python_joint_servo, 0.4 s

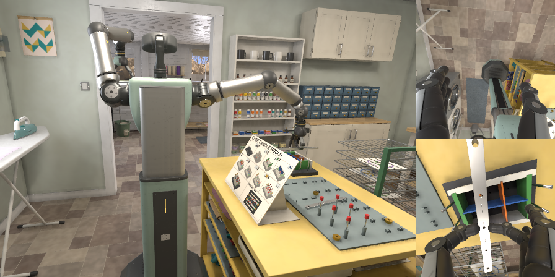R joints 44 118 -94 66 -52 34 60, 38 -843 976, -1 -3 -100, 99 -16 -1, 12, tips 0 -18 129, 23 77 145, 0 12 129, -23 78 145. L joints 159 15 -145 83 -83 67 -143, 508 226 1362, 0 0 -100, 0 -100 0, 126, tips 0 76 145, 23 -74 147, 0 -74 147, -23 -74 147. Torso joints 785. Base. Camera -1271 61 1432, 94 -23 -26, -23 -97 3
right.servo_j([0.764, 2.052, -1.640, 1.153, -0.905, 0.590, 1.043])
right.gripper.move(0.012)
right.move_thumb(0.000, -0.018, 0.129)
right.move_index(0.023, 0.077, 0.145)
right.move_middle(0.000, 0.012, 0.129)
right.move_ring(-0.023, 0.078, 0.145)
left.servo_j([2.780, 0.254, -2.539, 1.445, -1.457, 1.163, -2.498])
left.gripper.move(0.126)
left.move_thumb(0.000, 0.076, 0.145)
left.move_index(0.023, -0.074, 0.147)
left.move_middle(0.000, -0.074, 0.147)
left.move_ring(-0.023, -0.074, 0.147)
torso.move(0.785)
base.move(0.000, 0.000, 0.000)

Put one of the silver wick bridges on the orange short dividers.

right.servo_j([0.910, 1.977, -1.609, 0.992, -1.101, 0.521, 1.625])
right.gripper.move(0.000)
right.move_thumb(0.000, -0.009, 0.124)
right.move_middle(0.000, -0.005, 0.117)
right.move_ring(-0.023, 0.078, 0.146)
